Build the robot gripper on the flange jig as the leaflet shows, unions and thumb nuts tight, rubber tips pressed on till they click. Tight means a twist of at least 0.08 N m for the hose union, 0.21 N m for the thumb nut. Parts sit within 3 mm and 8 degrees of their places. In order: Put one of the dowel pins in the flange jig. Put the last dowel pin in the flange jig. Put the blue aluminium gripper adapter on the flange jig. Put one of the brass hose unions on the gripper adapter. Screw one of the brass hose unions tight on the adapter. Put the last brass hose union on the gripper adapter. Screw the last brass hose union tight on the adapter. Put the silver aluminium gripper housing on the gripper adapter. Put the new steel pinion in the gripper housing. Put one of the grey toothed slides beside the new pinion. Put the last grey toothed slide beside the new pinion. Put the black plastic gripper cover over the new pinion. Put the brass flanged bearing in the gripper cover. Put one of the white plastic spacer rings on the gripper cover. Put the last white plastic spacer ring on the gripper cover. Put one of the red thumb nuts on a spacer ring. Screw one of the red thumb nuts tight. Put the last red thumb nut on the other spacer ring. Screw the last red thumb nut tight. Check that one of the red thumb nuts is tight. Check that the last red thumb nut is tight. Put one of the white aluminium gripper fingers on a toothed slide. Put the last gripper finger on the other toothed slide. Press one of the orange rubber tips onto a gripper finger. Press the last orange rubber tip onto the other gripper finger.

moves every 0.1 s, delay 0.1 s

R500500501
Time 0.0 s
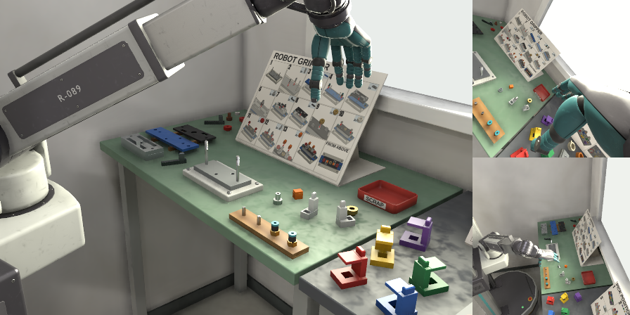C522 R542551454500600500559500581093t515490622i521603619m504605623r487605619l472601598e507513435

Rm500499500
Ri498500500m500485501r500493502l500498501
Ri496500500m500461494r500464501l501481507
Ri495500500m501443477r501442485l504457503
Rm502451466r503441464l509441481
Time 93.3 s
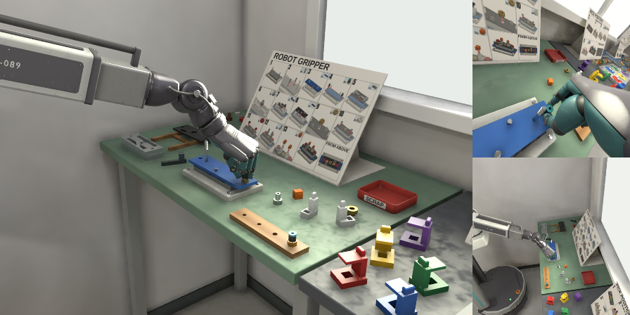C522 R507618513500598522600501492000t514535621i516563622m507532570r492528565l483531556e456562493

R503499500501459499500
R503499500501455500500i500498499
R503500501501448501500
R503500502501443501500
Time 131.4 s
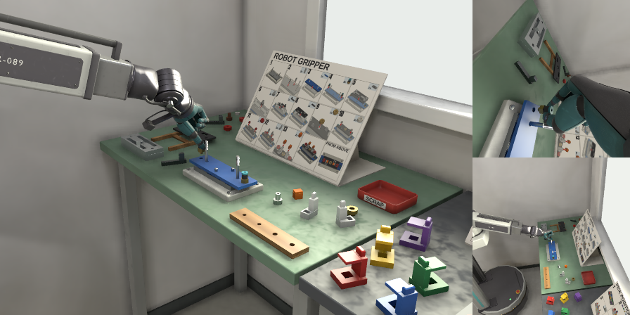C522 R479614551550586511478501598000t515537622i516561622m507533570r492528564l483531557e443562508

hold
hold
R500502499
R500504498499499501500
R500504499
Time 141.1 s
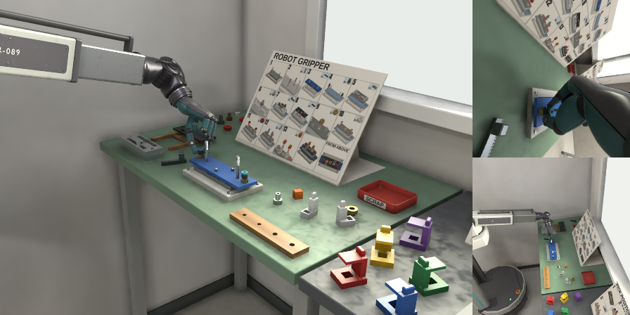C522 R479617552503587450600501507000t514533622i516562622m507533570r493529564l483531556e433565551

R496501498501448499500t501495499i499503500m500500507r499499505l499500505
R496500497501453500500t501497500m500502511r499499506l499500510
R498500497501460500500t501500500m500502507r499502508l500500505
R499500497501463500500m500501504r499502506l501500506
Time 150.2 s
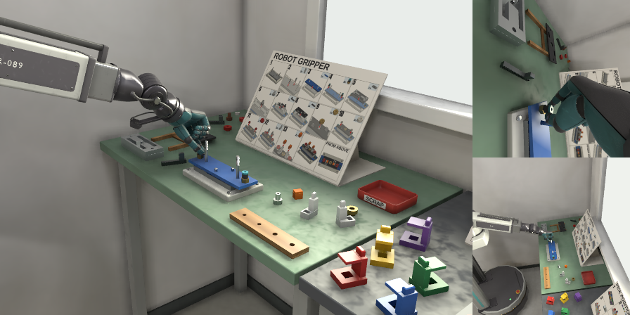C522 R479618550546587484532501595000t511539621i516560622m507533572r492528565l483531557e431563517

R500500504500529499500t505509497i501492498
R501501504500533499500t505508498i501493499
R502500505499540499500t505509497i501492498
R503500505499545499500
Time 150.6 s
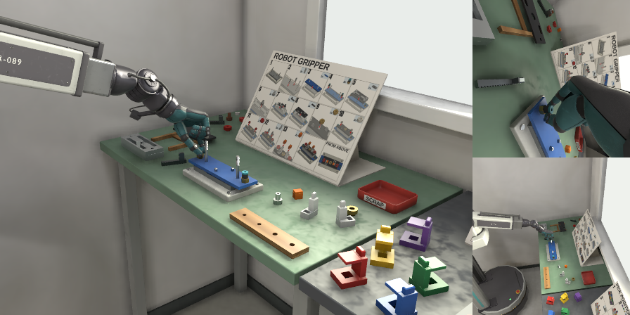C522 R479618550530587461579501561000t511538622i516560622m507533570r492528564l483531557e427564531

R504500505499548499500t505508498i501495499
R504500505499550499500t504507498m500500501r500501499l500500502
R504500505499550500500m500500502
R504500504499550500500t504506498i500498500m500500503r500501501l500500503
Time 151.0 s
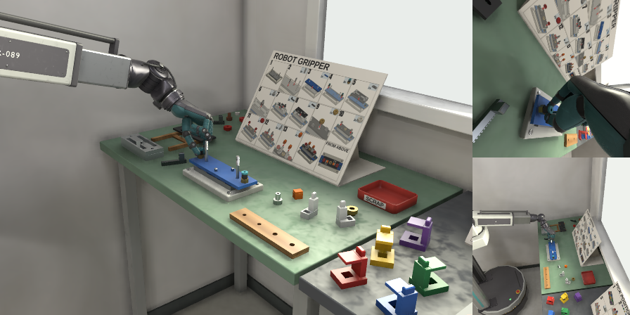C522 R479618550496587451600500493000t511538622i516560622m507533571r492529565l483531557e435565553

R504500503499550500500t505505498i499500500m500500504r499501502l501500504
R504500503499541500500t505505499i499501500m500501505r499500503l501500505
R503500503499522501500t505504499i500501500m500501506r499500504l500500505
R502500502499507501500m500501506r500500504l500500505
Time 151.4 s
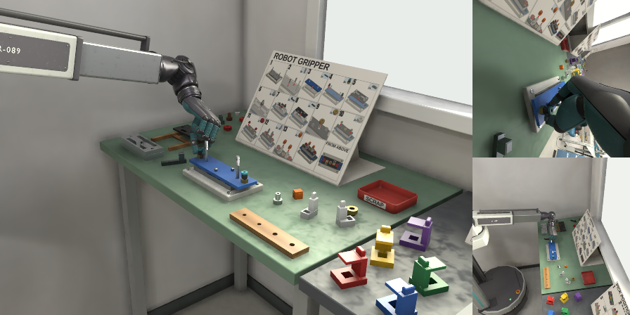C522 R479618551475587457586500449000t511537623i516562622m507533576r492529570l483531562e450566566

Ri500498500m500501505l500500504
Rt504508497i501496499m500500502
R501500501500498500500t501504499i500498500r500500499l501500500
R501500501500495500500t500501500i500501500m500500499l500500499
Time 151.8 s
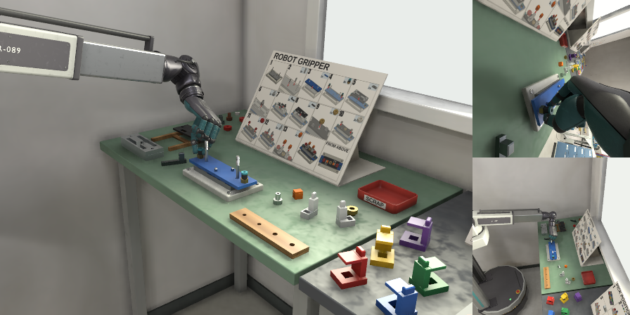C522 R479617551474587457586500449000t513536623i516562622m507534580r492530572l482531565e450566566

R500500501500485500500t500499500m500500499
R498500500500467500500i500501500m500500499
R496500500500453500500t500500499i500501500
R495500500501448500500t500500499i500502500
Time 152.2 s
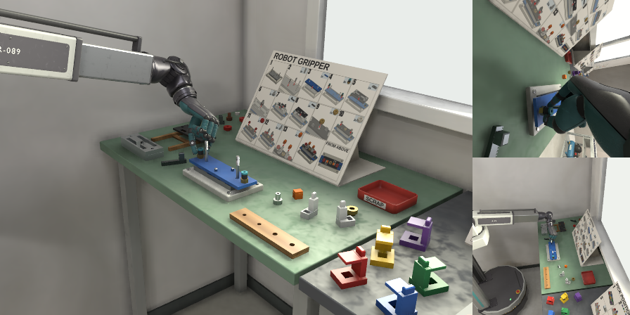C522 R479617551494586450600501490000t512534623i516563622m507534579r492530572l482531564e438565558

R496500499501448500500t500496500i499505501
R496500498501447500500t501494500m500501504r500501503l500501502
R497500498501450500500t502495500i500502500m500501506
R498501497502456500500t502498499i500499500m500501503r500501503l500501504
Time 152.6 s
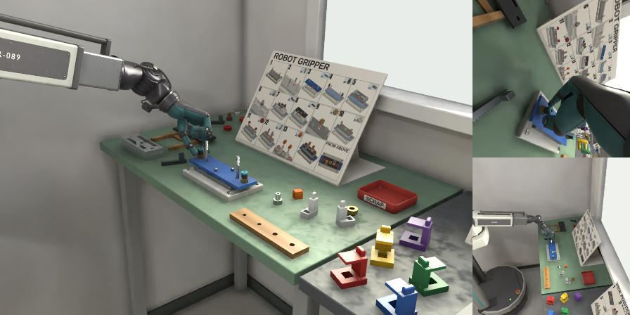C522 R479617551529586459579502561007t513529623i515567623m507535582r492530574l482531565e427564535

R498501497502462500500i500498500m500501503r499501503l500501505
R499500497502466500500t501501500m500501503r499501503
R501500497501469500500
R502500497501471500500
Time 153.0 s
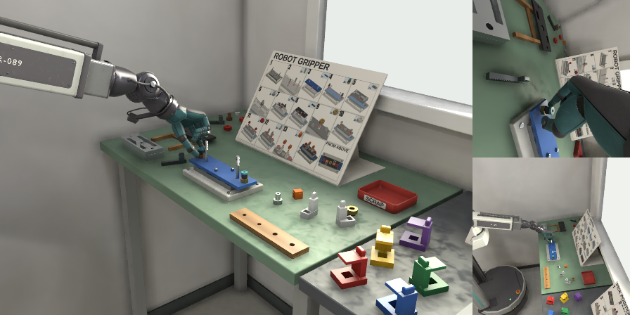C522 R478618551546587480539501592006t515529622i515566623m507536586r491532578l482532569e429564520

R501501498501472500500l500500501
R501501498501468501500
R502501498501464501500
R503499498502465500500
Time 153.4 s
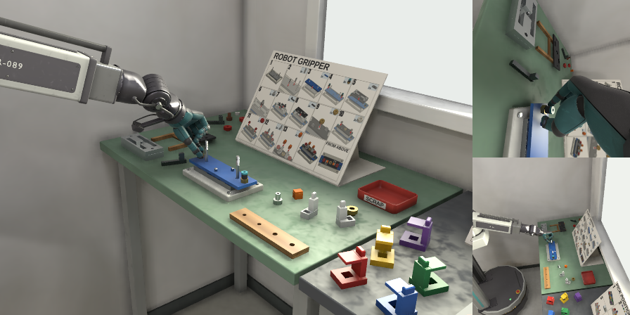C522 R479618550550587502493501600006t515530622i515566623m507536586r491532578l481532570e439564510

R502499499502479500500
R501499501501492501500
R501500501
Rt498498500
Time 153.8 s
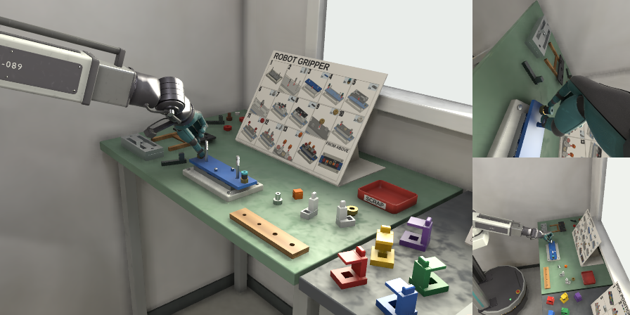C522 R479617550548587513474500597005t516531622i515566623m507536586r491532578l481532570e444564507

Rt498502500i500498500
R502501501t499505500i501495499
R502500502
R501500502500501500500t499500500i500501500
R501500501500503500500t500504498i500496500m500500499r500499499l501500500
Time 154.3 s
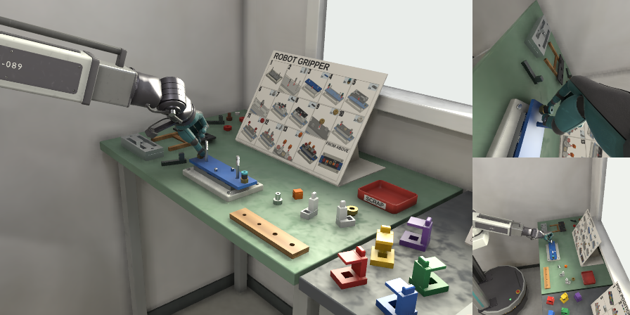C522 R479617551548587513474500597000t515535622i516562622m507536586r491532578l481532570e444564507

R501500501500509500500t501511495i501489498m500498496r500499496l502499496
R500500502499516500500t502512495i502488497m500498496
R499500503499524500500t501507497i501493498m500498496r500499496l502500496
R499501503500529500500t501509497i501492498m500498496r500499496l502500496
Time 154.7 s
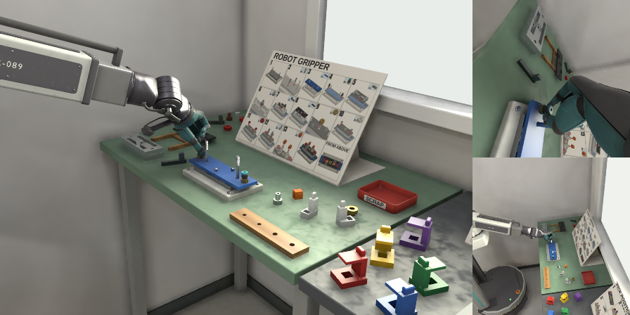C522 R479617551549587504492501600000t515536621i516559622m507534583r491531575l483531566e439564511

R499500503500531500500t502512495i502489497m500499496r500499496l501500496
R499500503500530500500t503515494i502487496m500499496r500499496l501499496
R499500504500529499500t504516493i503485495m500499496r500499496l500499496
R499500504500528499500t505518492i503483494m500499496r500499496
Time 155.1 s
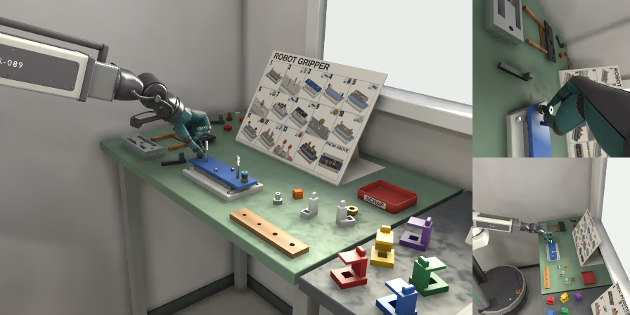C522 R479618551545587480540500592000t513536621i516559622m507532577r491529570l484530560e430564520

R500501504499532500500m500499496r500499496l500500498
R501501504499539500500t506519492i502484495m500500496r500500496l500501498
R502500505499545499500r500500496
R503500505499548499500
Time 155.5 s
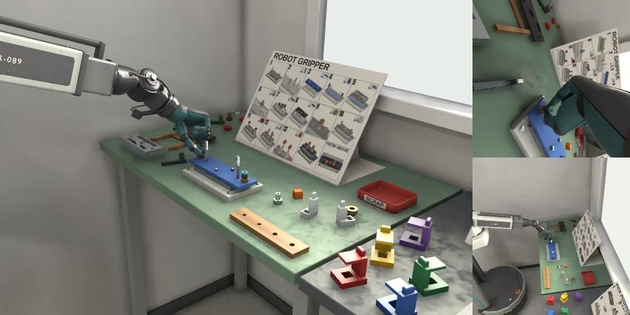C522 R479618550528587460582501557000t513536621i516558622m507532572r491529566l483531557e428564536

R503500505499550499500t507517493i502486496m500501498r500500497
R503500504499551500500t507514494i502490497
R504500504499551500500t506511496i501493498m500500498
R504501504498551501500t506508497i501496499
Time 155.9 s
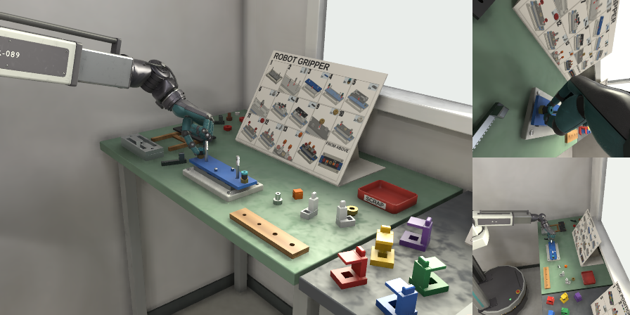C522 R479618550498587451600500496000t513536621i516559622m507533570r492529565l483531556e439565557

R504501504498544501500t506510496i500495498
R504500504499525501500t507515494i502488497
R503500502499508501500t506519492i503483495
Ri503482494
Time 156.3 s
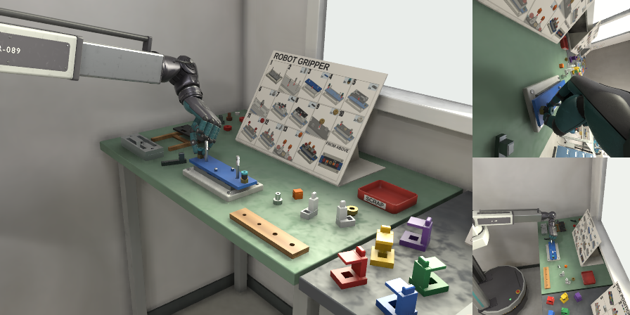C522 R479618551474587457586500449000t514536621i516561622m507532570r492529565l483531556e450566566

Rt506522491i503480493
R501500502500499500500t504514495i502487496
R501500502500496500500t501504499i501497500r500500499
R501500502500488500500t500499500i500501500r500500501l500500501
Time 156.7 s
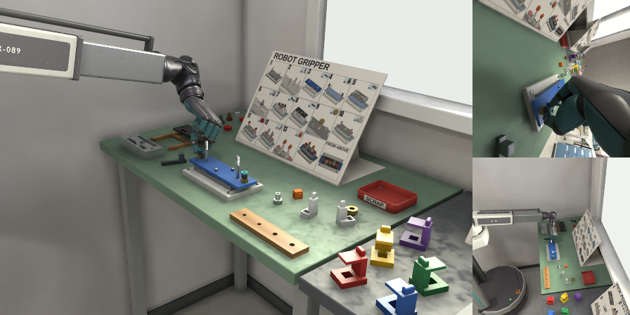C522 R479618551475587457586500450000t514536621i516560622m507532570r492529565l483531556e450566566

R499500502500471500500r499500500l500500499
R497500501500456501500t501500499i500501500r500500499l500500499
R496500499500449500500t501500499r500500499l501500500
R496500498501448500500t500497499i499504500l500500501
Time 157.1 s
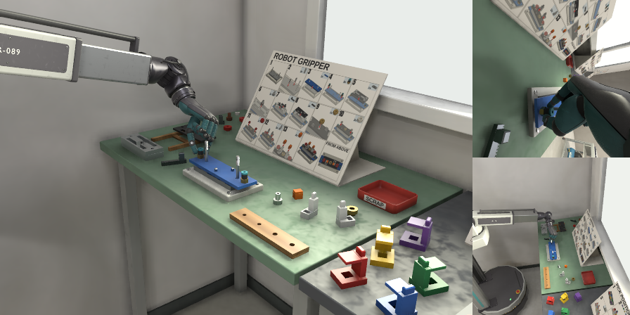C522 R479618552497586450600501495000t514533621i516562622m507532569r491528565l483531556e435565554

R496500497501447500500
R496500497501449500500
R497501497501456500500m500501507r500500503l500501504
R498501497501461500500t501500501i500501500r500501507l500500506
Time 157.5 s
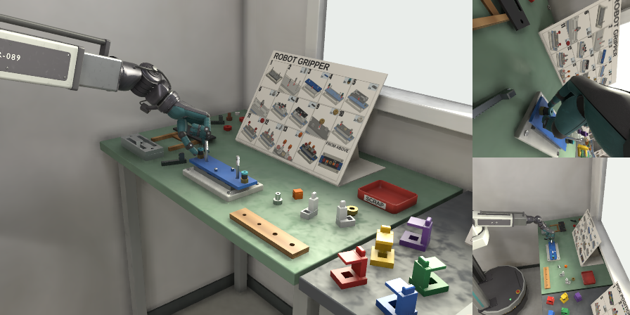C522 R479618551531586461577501564003t514530621i515565623m507532570r492528565l482531556e427564532

R500500497501464500500m500503511r500501505l500500509
R500500496502467500500t501500501m500502508r500501503l500500505
R501500496501470500500m499502508r500501503l500501507
R502500497501471501500t500499500m499502505r500501503
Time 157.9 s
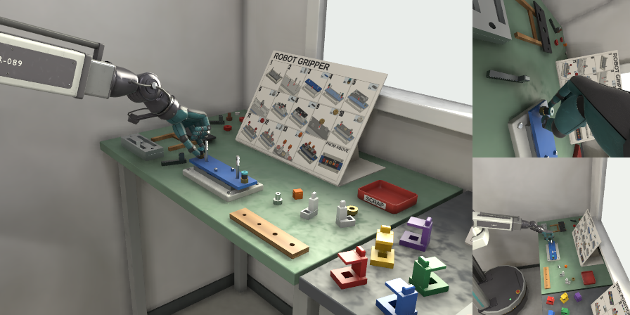C522 R479618551547586482535501594005t515530622i515566623m507535582r492530572l482531564e431564517

R502500498501468501500m500501504r500501503
R501500498501464501500m500501502r500501503
R501499498502464500500l500501502
R502499499502477500500
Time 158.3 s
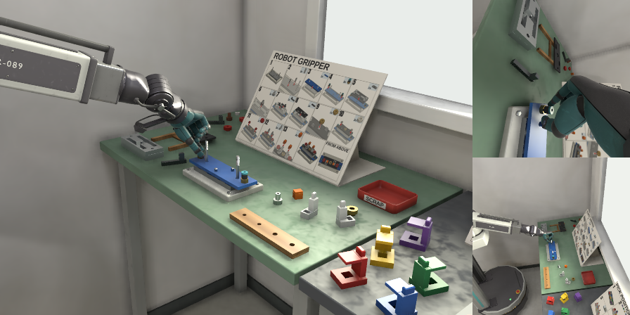C522 R479617550550587505488501599007t515529622i515566623m506536587r492531577l482532569e442564508

Rl500500502
R501501501500498501500
hold
Rt497499501
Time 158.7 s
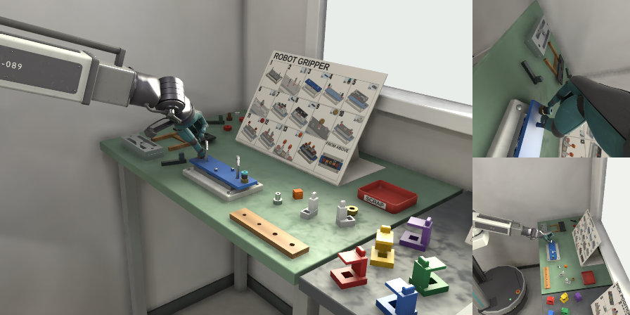C522 R479617551548586513474500597006t517530621i515566623m506536587r492531578l482532571e444564507

Rt498500501i500498500
Rt499504500i501495499
R502501501t499504500
R502501501500501500500t499505500i500498500
R501500501500503500500t499500500i499505501
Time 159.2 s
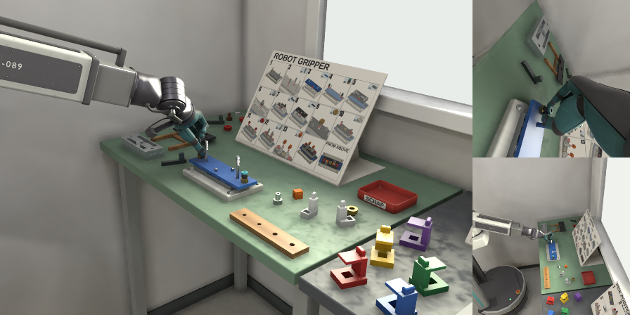C522 R479618551548587513475500597000t515534622i516562622m506536587r492531578l482532571e445564507

R500500501500509500500t501508497i501496499m500499498r500499498l501500498
R500501501499516500500t502514494i502488497m500498496r500499496l502499496
R499501502499524501500t502518493i502483496m500498496r500499496
R499500503500529500500t502518493i502483495m500498496r500499496l502499496
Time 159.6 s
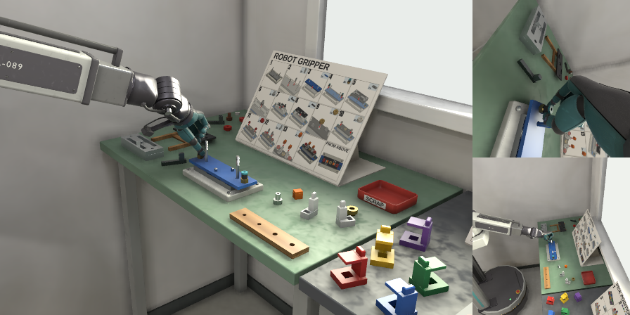C522 R479618550549587501497501600000t514538621i516561622m506535583r492530575l483531567e439564510

R499500504500531500500t503519492i503481494m501498496r500499496l502499496
R499500504500530500500i503483495m501499496r500499496l501499496
R500500504500529499500t504517493i502486496m500499496r500499496l501499496
R500500504499529499500t505515494i502489497m500499496r500499496l501500497
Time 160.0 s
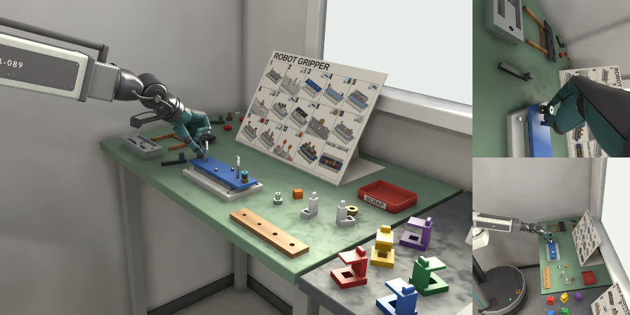C522 R479618550545587482535500594000t513537621i516559622m507533580r492529571l483530563e430564520

R500500504499531500500t505512495i501493498m500499496r500499496l501500498
R501500505499538499500t506510496i501496499m500499496r500499496l500501498
R502500505499545499500t506509497i500496499m500499496r500499496
R503499505499548499500t506513495i501492498m500500496r500500497l500501499
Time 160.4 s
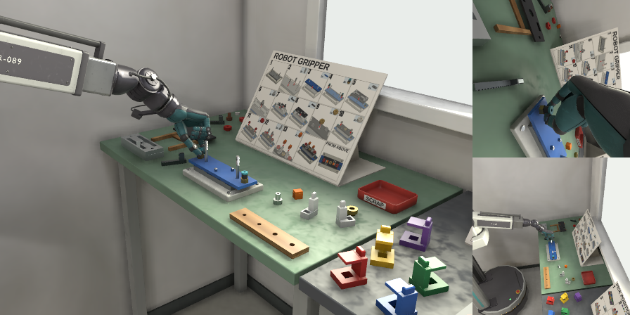C522 R479618550531587462577501564000t512536621i516560622m507532575r492528567l483530559e428564536

R504499505499550499500t507519492i502486496l500501499
R504500504499550499500t507520491i503485495m500500497r499501498
R505500504499551500500t507521492i503484495m500500498r499501498
R505500504499550500500t507520492i502486496r500501498
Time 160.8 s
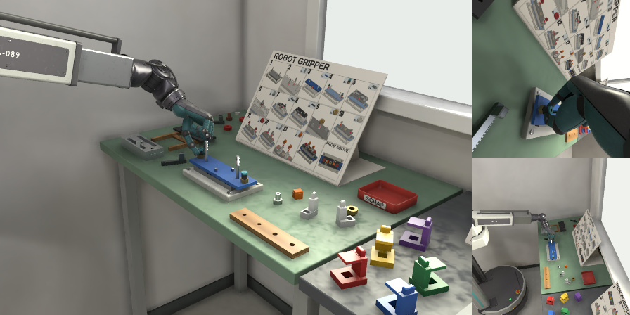C522 R479618550498587451600500497000t513537621i517559622m507532571r492528565l483531557e439565557

R505499504498544500500t508523490i502484495r500500498
R504499504498525501500t509521491i502485495l501500500
R503499503499509501500t508517493i501490497
Rt509513496i501494499
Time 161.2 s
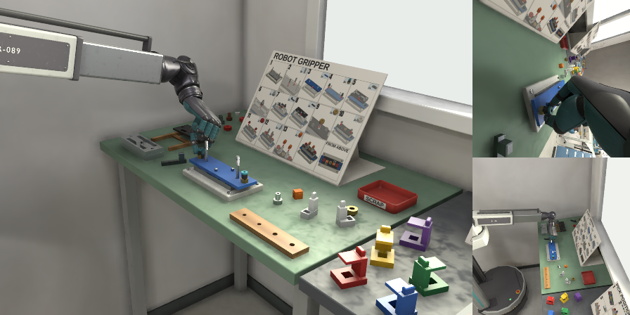C522 R479618551474586457586500449000t512537622i516560622m507532570r492529564l483531557e450566566

Rt508512496
R503500503500499500500t505508497i500496499
R502500503500496500500t501502499i500499500r500500499
R502500503500487500500t499500500i500499500r500500501
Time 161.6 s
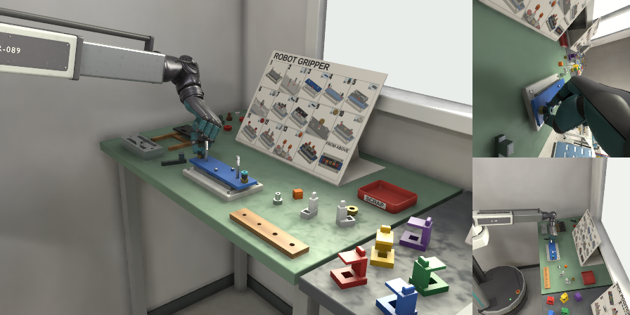C522 R479618551474586457586500449000t513536622i516561622m507532570r492529564l483531556e450566566

R500500502500470500500i500501500r499500500
R497500501500456500500t500501499r500500499
R496500499501450500500t501501499i500502500r500500499
R496500498501448500500t501498499i500504501
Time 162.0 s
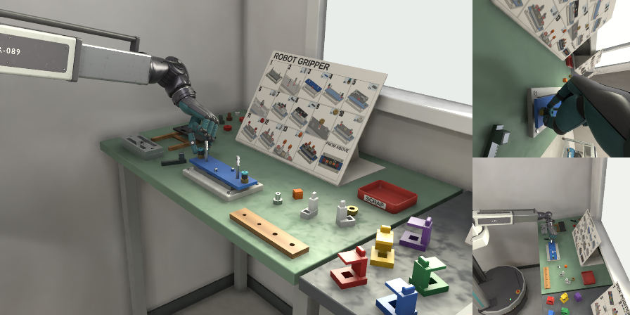C522 R480618552497586450600501495000t512533623i516562622m507532570r492529565l483531557e436565555

R496500497501447500500t500498499
R497500497501449500500i499501500
R497500497501455500500
R497501497501460500500t501498500m500501507r500500503l500500505
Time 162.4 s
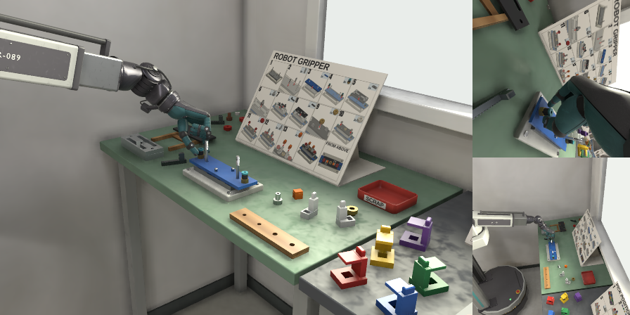C522 R479617551531586461576501564002t512531622i515564622m507532570r492529565l483531557e427564532

R499501497501464500500t502498500i500501500m500501506r500499506
R500500497501468500500t502499500m500502511r499502509l499500509
R501500497501471501500i500501500m500502506r499501506l500500504
R501501497501471501500i500501500m499502505l500500505
